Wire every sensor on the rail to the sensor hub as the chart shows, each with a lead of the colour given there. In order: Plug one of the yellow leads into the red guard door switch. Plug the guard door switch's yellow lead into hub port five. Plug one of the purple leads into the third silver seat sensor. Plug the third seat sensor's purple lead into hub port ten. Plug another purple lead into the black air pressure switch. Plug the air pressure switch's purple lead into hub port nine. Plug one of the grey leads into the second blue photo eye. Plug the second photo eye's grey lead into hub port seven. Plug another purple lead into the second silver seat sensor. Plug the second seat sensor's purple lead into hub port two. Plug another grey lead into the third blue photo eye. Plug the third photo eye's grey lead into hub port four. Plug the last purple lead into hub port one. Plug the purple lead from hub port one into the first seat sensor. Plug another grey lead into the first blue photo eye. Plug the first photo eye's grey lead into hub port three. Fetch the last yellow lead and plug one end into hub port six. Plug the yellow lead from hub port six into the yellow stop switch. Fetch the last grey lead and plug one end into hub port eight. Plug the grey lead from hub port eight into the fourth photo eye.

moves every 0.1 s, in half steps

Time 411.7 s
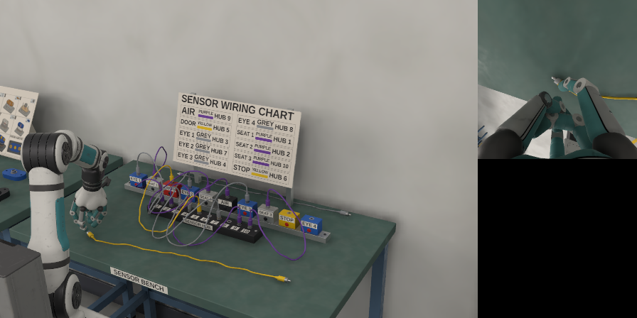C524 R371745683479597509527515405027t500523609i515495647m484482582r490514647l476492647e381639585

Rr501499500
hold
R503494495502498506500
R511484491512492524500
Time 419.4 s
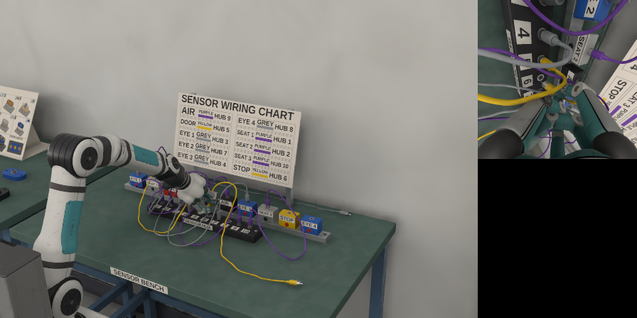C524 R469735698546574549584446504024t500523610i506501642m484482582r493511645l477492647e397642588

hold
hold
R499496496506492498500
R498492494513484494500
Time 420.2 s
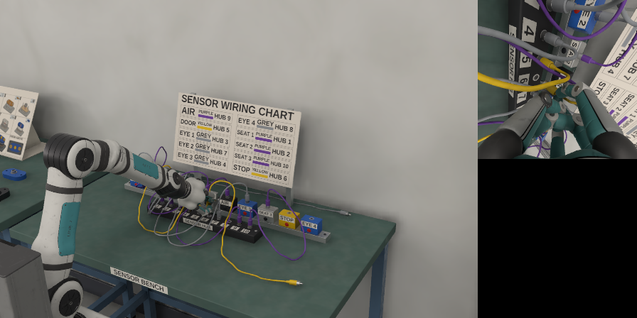C524 R468734697542560568576435510024t500523610i506501642m484482582r493511645l476492647e396640583

R498508494511488488500
R499506496508492491500
R499502496506494495500
hold
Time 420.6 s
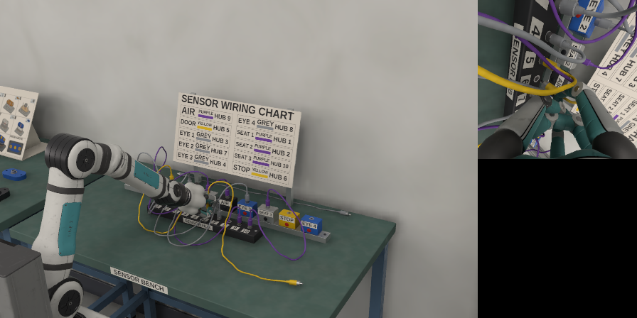C524 R468735697541553574571431511024t500523609i506501642m484482582r493511645l476492647e397640583

hold
hold
R499506498496500501500
R500510497494500502500
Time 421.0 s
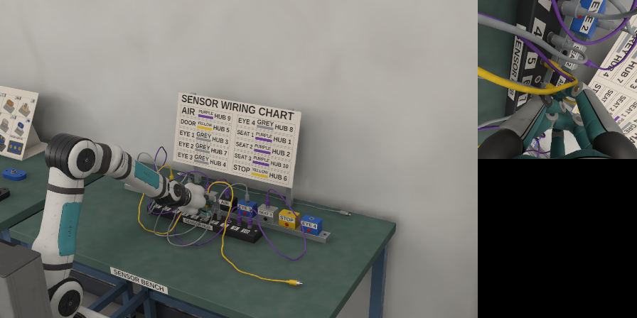C524 R468736697541555573572431512024t500523610i506501642m484482582r493511645l476492647e397640583

R500508497496500501500
R500504497
R499504498
R499504498
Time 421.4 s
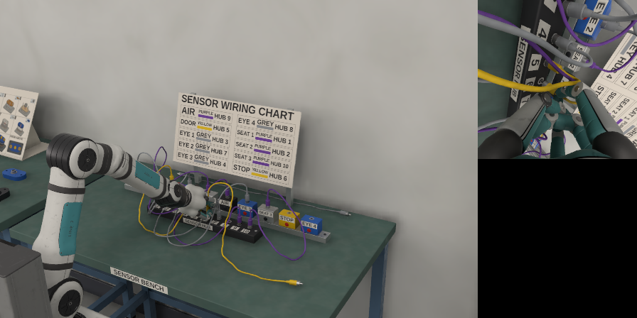C524 R468737697541556572572431513024t500523610i506501642m484482581r493511645l476493647e397641584

R500506497
R499508496
R499510496
R499512496
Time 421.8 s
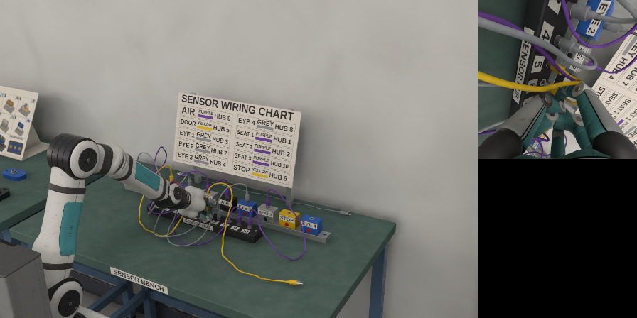C524 R468739697541556572572431513025t500523609i507503642m484482582r494513645l476493647e398641585

R499514496
R499516493r504493496
R499518493i491500495
R499518493
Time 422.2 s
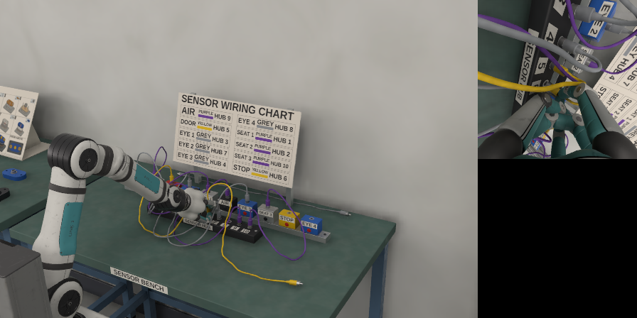C524 R467740696541555573571431512025t500523610i509505642m484482581r495514645l477493647e398641585

R498520494
R499524496i490498494l500499500
R501526494
R499526493
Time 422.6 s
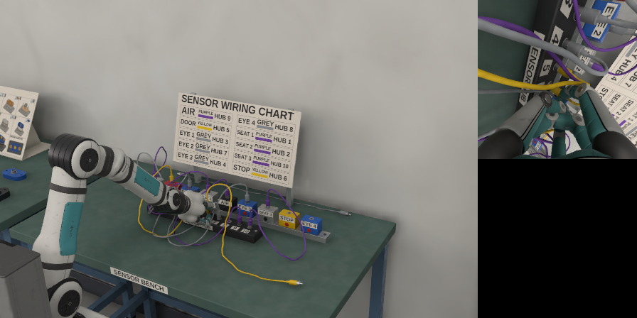C524 R467742696541555573571431512026t500523609i510507642m484482582r496515646l477494646e398642586

hold
Rl497495502
Rl495493503
R502514499l494490503
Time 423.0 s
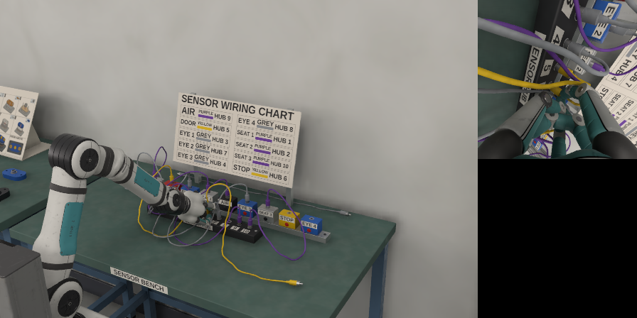C524 R467742696541555573571431512026t500523610i511507642m484482582r496515645l478495646e398642586

R504504505l493488503
R506496508l492486503
R505498506i490499494r504493496
R503502503
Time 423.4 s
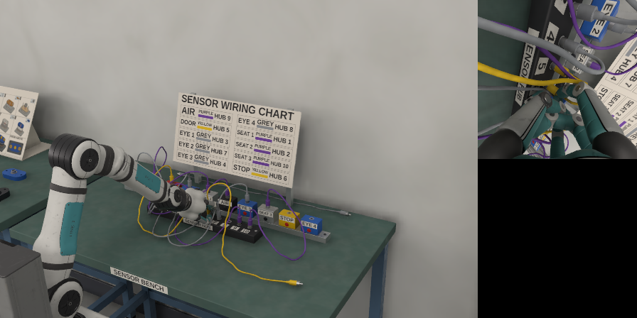C524 R468740697541556572571431513024t500523609i508502642m484482582r493511645l474487648e398642586

hold
hold
Ri507498501r498502500l504507498
Rr497504499l506512496
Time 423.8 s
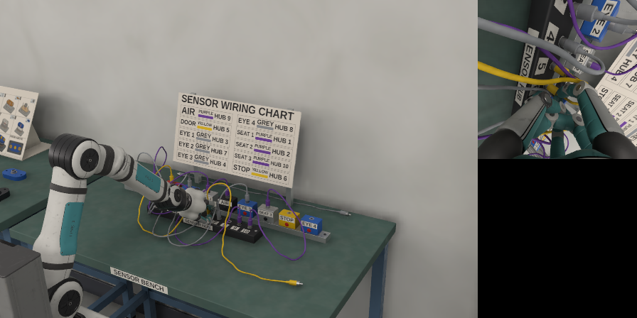C524 R468740697541556572571431513024t500523610i508502641m484482582r493511645l474488648e398642586

R500504500501500502500i506498500r496505500l509514494
Ri508497502r496504500l503505498
Ri505498502r498501501l500497501
Ri501498503r500498502l498494502
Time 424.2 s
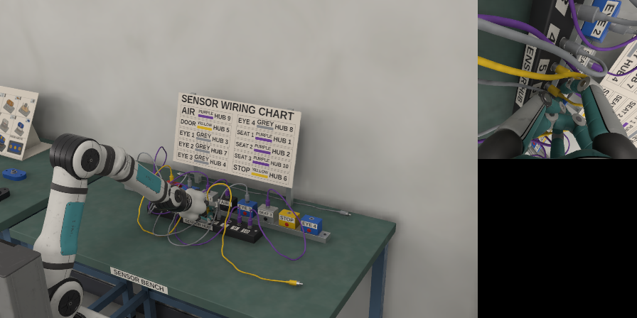C524 R468741697541556572572432513026t500523609i517499643m484482582r491514644l478497645e398642586

Ri496498502r502496501
Rr502498501
R500498497i499498502r503496501
Rr503495500
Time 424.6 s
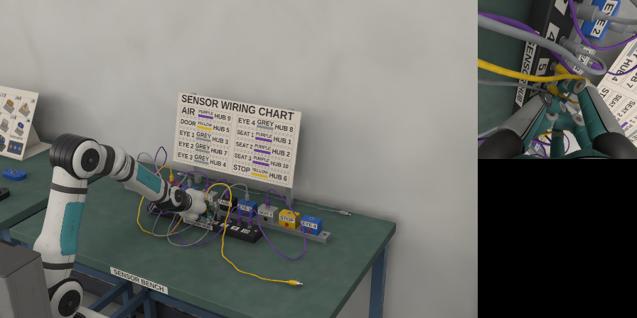C524 R468741697541556572572432513024t500523609i513497645m484482582r492511646l478494646e398642586

hold
Rr501497500
R497498497r499499500
R487488477r498500499
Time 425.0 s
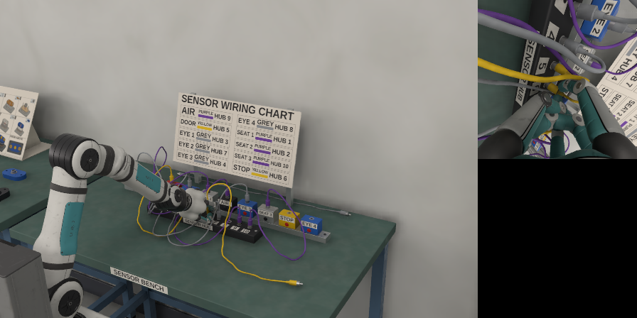C524 R468740696541556572572432513024t500523610i515496646m484482581r493510647l477493646e398642585

R476474452497498497500r496503500
R472452425487492485500i499500500r497503500
R478440410477486472500r499502500
R502452408467484465500i499500500r501500500
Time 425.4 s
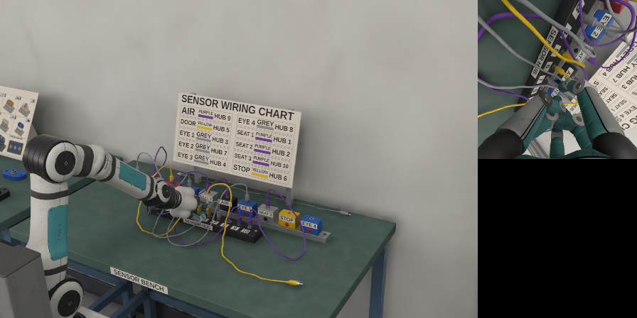C524 R463732682543558569563426523026t500523609i514496646m484482582r490512646l477493646e388636570

R530470413460484463500
R546484424455484464500
R550488431452484467500
R550490438451484468500
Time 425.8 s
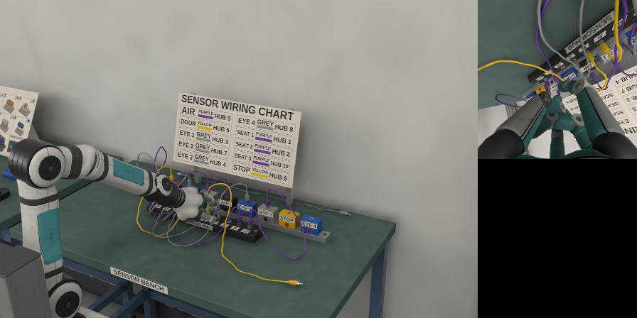C524 R472728663553566553534426558025t500523610i514496646m484482581r491512646l477493646e383635562

R547490441450484471500
R547492444449484472500
R545492445449482475500
R544492446447482476500
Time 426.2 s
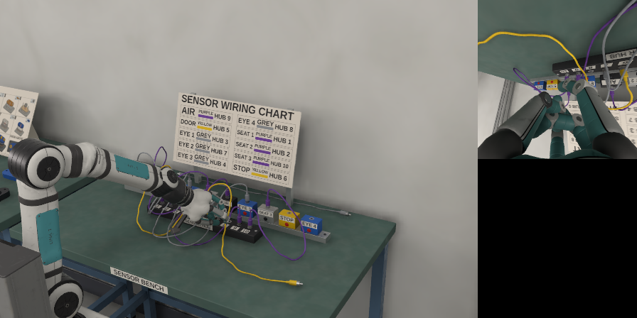C524 R482726651560572535511449585025t500523609i514496646m484482582r491512646l477493646e383635562

R542494447447484479500
R544494449445484480500
R542496447445484483500
R542500447445486486500
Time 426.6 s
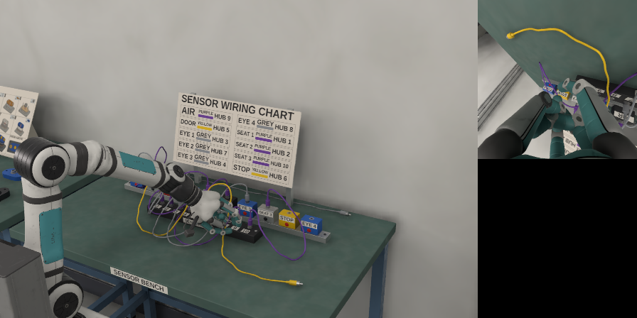C524 R491726639567573513494487599025t500523610i514496646m484482582r491512646l477493646e385635564

R544506446444486489500
R545514448442488493500
R544524449443490497500
R544536449443490500500
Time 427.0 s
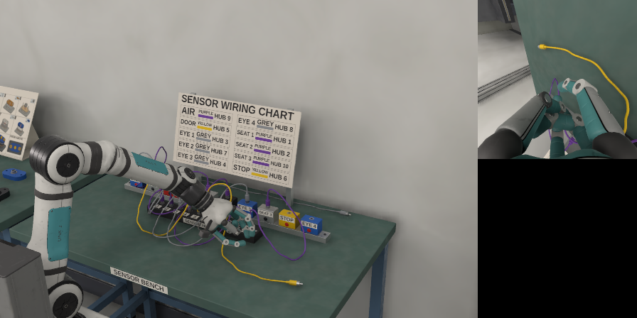C524 R501730627570571489485530594025t500523609i514496646m484482582r491512646l477493646e392637570

R542546450444490504500
R537552457452492508500
R531552465462496508500
R521544472475498505500
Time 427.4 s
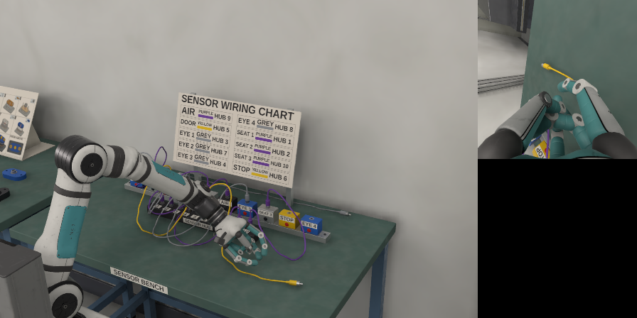C524 R508741618567567469478558578025t500523610i514496646m484482582r491512646l477493646e403641579

R514530479487500503500
R507514486
hold
R499500498
hold
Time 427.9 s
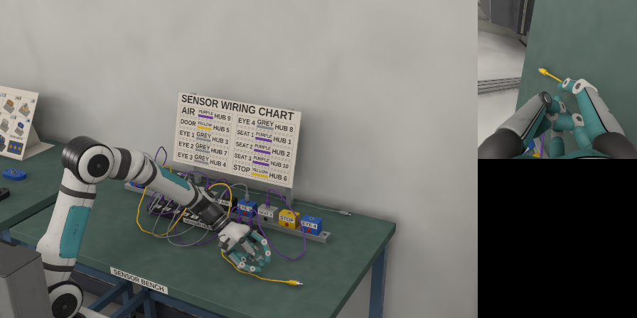C524 R510744616567567467477560576025t500523609i514496646m484482582r491512646l477493646e407643582

hold
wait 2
R515498490500490500500
R534498482502482499500
R544498477503478500500
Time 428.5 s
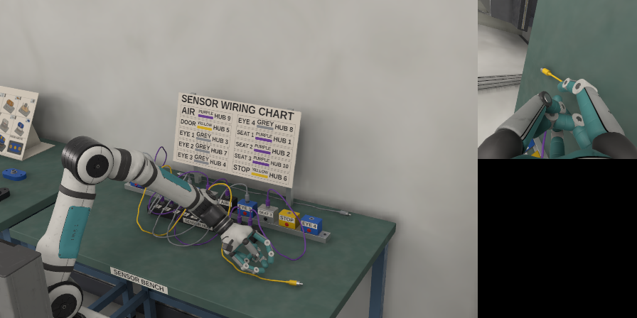C524 R514744614569567471473560575025t500523610i514496646m484482582r491512646l477493646e407642580

R543498480501474502500
R534498482500482500500
R525498487
R515498493
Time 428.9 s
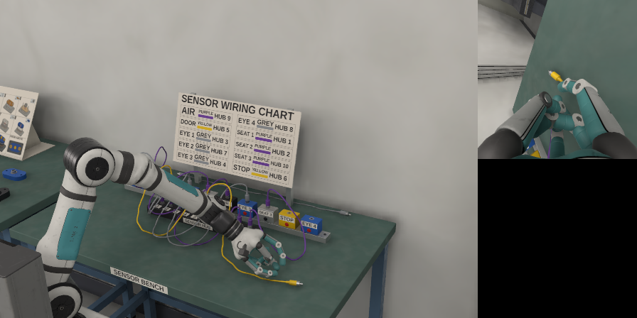C524 R522744611571567480463560571025t500523609i514496646m484482582r491512646l477493646e409642577

hold
R500498497
hold
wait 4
R496498498
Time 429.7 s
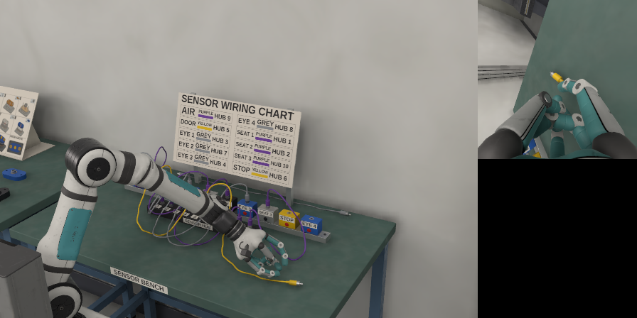C524 R523744611571567480463560571025t500523609i514496646m484482582r491512646l477493646e409642577

hold
R499498498
hold
hold
R515506493
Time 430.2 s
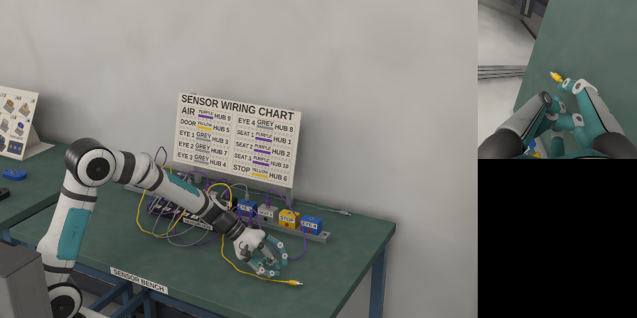C524 R522744611571567480463560571025t500523610i514496646m484482582r491512646l477493646e409642577

R528516490500500497500
R531528490
R525534493500500500500
R513530494
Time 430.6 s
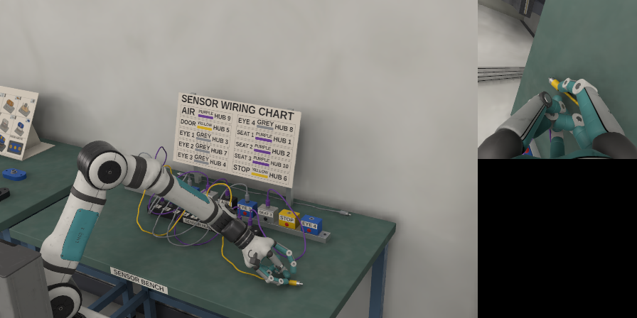C524 R529751609572567480464560571025t500523609i514496646m484482582r491512646l477493646e415645580

R502522496
R497512497
Ri501500501
Ri503501501r503502501
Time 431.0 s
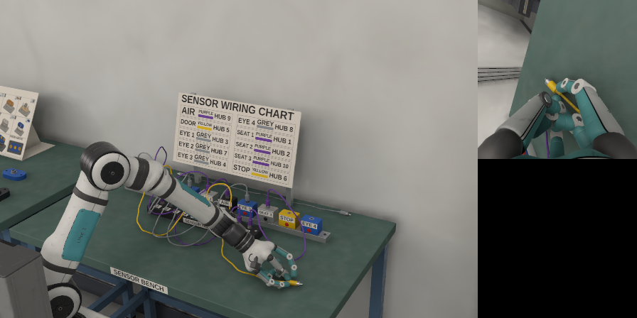C524 R529753609572566480464560571025t500523610i512494646m484482582r490510646l477493646e417646580

Ri505503502r504504502
R499502498i503505502r507502500
Ri488507491r511491491
Ri487507491r511491491
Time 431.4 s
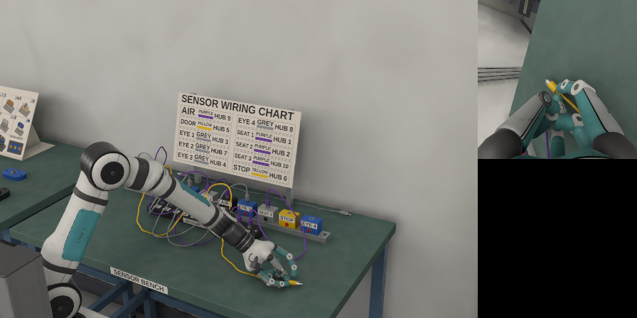C524 R529753609572567480464560571021t500523609i509496644m484482582r495507644l477493646e417646580

Ri491506494r506494495
Ri493506495r507496496
hold
Rr507496496
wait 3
R499474506504502499500
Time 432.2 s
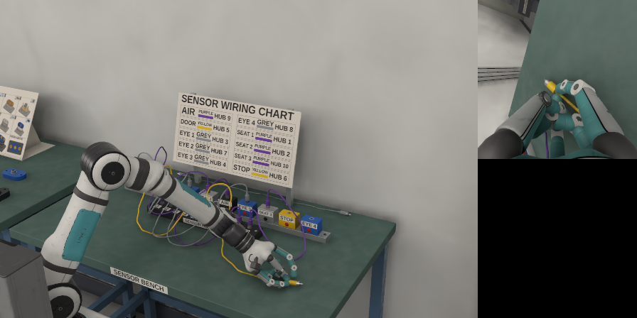C524 R529753609572567480464560571021t500523610i509496644m484482581r495507644l477493646e417647580

R500444513512506496500
R502420524526516491500
R503414536541524490500
R505420545548526492500
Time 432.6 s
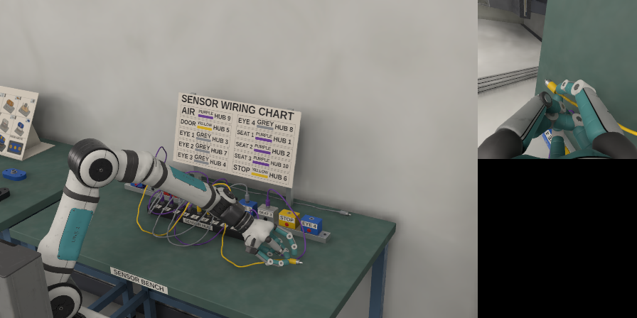C524 R529736616574566486478543587021t500523609i509497644m484482582r495508644l477493646e411643577

R505434550549528494500
R506446555549528496500
R506456557550528501500
R507464556549528504500
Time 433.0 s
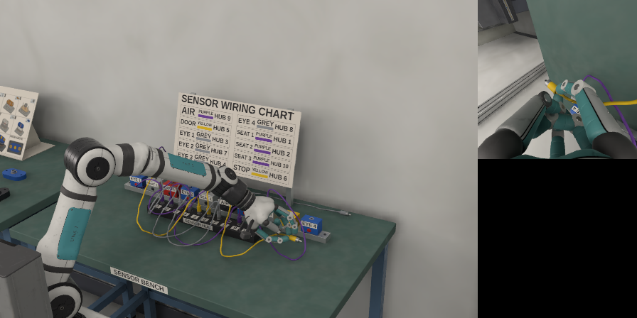C524 R531725629572569495499508600022t500523610i509497644m484482581r496508644l477493646e408642578

R507468556548528505500
R506470555549528506500
R506470555549528506500
R506472555549528509500
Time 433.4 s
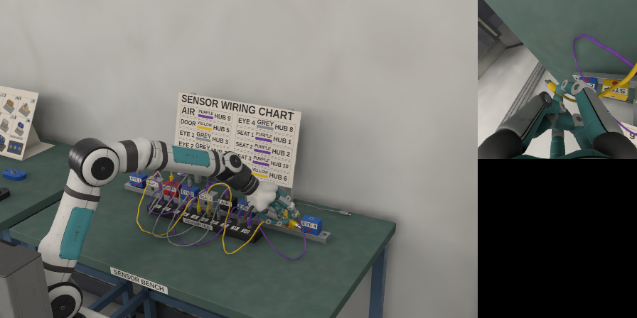C524 R532719642569572506522472594021t500523609i509497644m484482582r496508644l477493646e410644580

R506474555549526509500
R506472555549526509500
R506472555549526512500
R506472555548526515500
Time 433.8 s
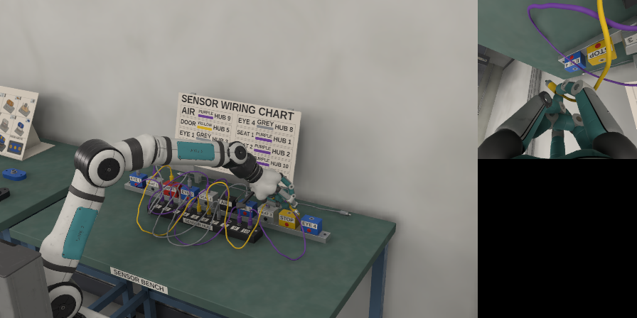C524 R534714655565574519543444571022t500523610i509497644m484482582r496508644l477493646e413645583

R506472557548526515500
R505470560548526518500
R507470562548524518500
R507474569548522518500
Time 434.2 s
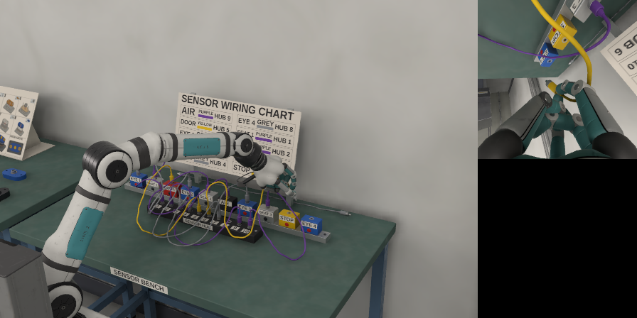C524 R535708669560573533562431537021t500523609i509497644m484482582r496508644l477493646e417648586

R508484573548522520500
R509518571543522527500
R508552563537522529500
R504570540527518527500
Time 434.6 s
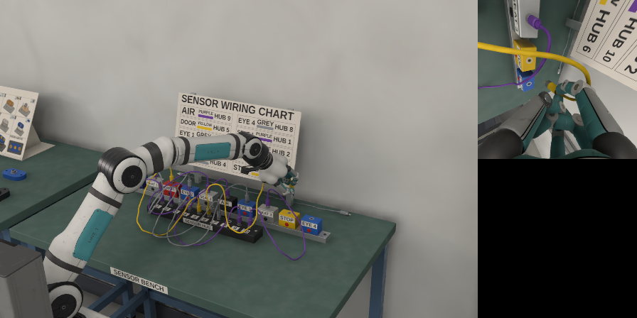C524 R537715685552573545579439505022t500523610i509497644m484482582r496508644l477493646e424655593

R501572514515512521500
R500556500507506512500
R499538498
R497518497
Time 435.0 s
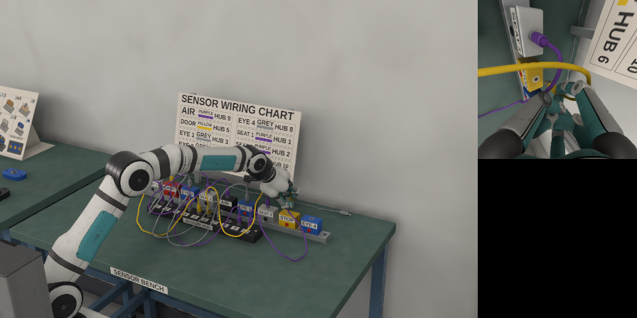C524 R537726686548574546584446499021t500523609i509497644m484482582r496508644l477493646e427659595

R497508497
hold
hold
hold
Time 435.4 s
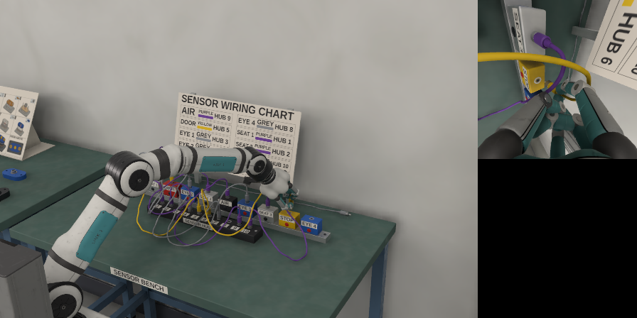C524 R537726685548574546584446499022t500523609i509497644m484482582r496508644l477493646e428659595

hold
R496500493505500503500
R495502484509500508500
R494502479512500508500
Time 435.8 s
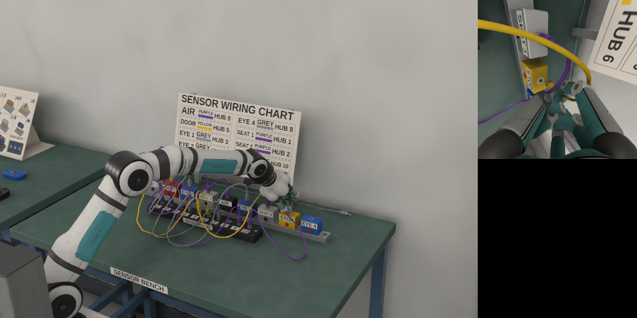C524 R536727683546574549586449497022t500523610i509497644m484482581r496508644l477493646e428658594

R493500482512500508500
hold
R499502496
R497506500
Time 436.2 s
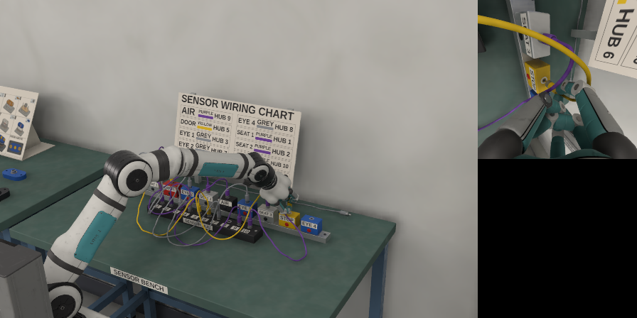C524 R536728682544573552587452494021t500523609i509497644m484482582r496508644l477493646e427657592

R499506498
R497506497
R497506497
R497508497
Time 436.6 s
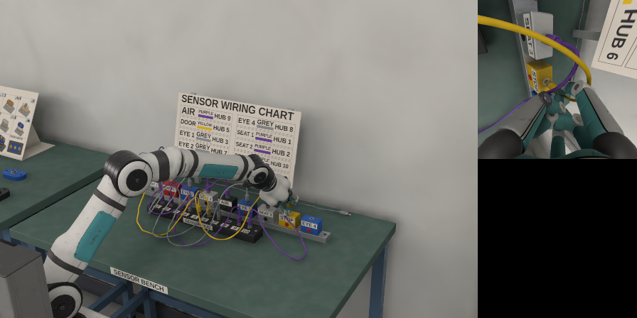C524 R535729682544573552587452494022t500523610i510497644m484482582r497509644l477493646e427657592

R497512497
R497514497
R496514498
R496516498
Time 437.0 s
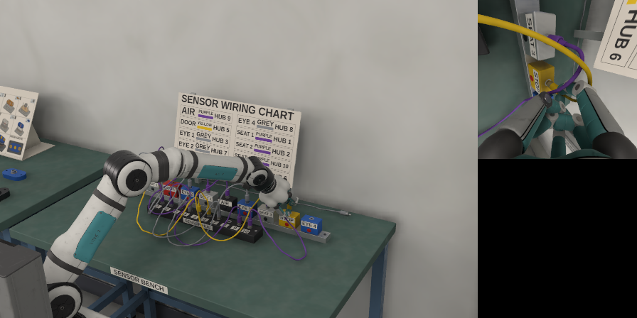C524 R535730682544573553587451494022t500523609i511498644m484482582r498511644l477493646e427657592

R497518497
R497520497500500503500
R496522495
R496524495
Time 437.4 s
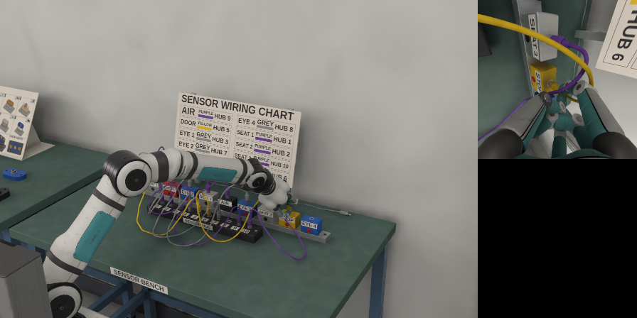C524 R535731681544572553587451494024t500523610i512500645m484482582r500513644l477493646e427657591

R496526498
R497528500
R496526498
Ri488501494r500489496
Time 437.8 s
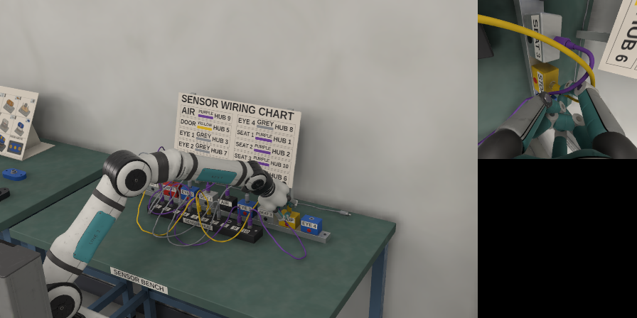C524 R534733681545572554587451493025t500523609i513501645m484482582r501514644l477493646e427657591

Ri488500494r500489495
hold
R499518498
R503504503
R508490506
R507490505
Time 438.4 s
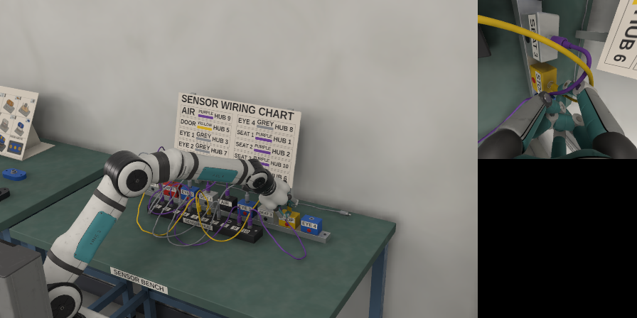C524 R535732681544572553587452494023t500523610i511499644m484482582r499512644l477493646e428658592

hold
Ri493506495r505495496
hold
Ri496503497r502497497
Ri506498500r496505500
hold
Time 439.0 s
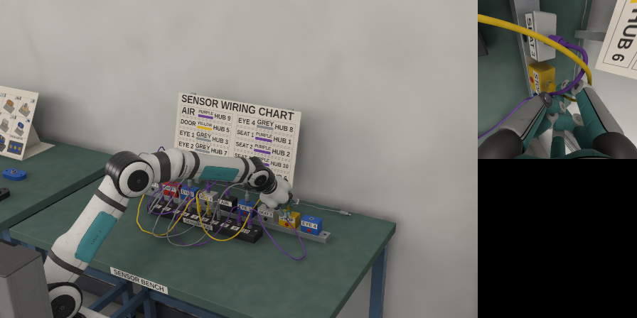C524 R535731682543573553588452494022t500523609i510496644m484482582r496510643l477493646e428658592

Ri506498500r496506500
Ri506498500r497504500
Ri501500502r498500502
Ri498501501r500496501
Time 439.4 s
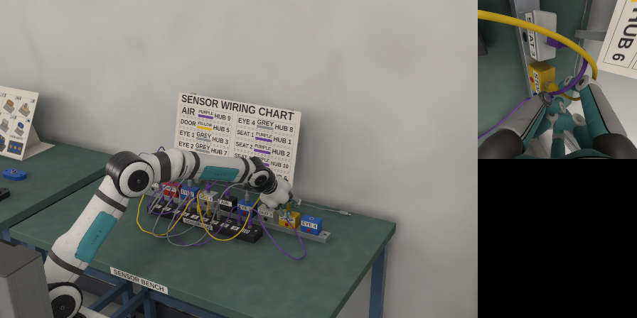C524 R536731682543573553588452494027t500523610i517494644m484482581r492515644l477493646e428658592

Ri495502500
Ri498501501r501497501
Rr500499502
Ri500500502
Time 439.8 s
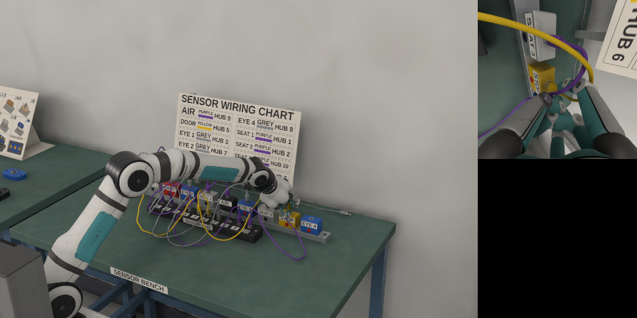C524 R535731682543573553588452494025t500523609i513495645m484482582r492512645l477493646e428658592

hold
hold
R479486481
R460472460499498498500
R446452443487484490500
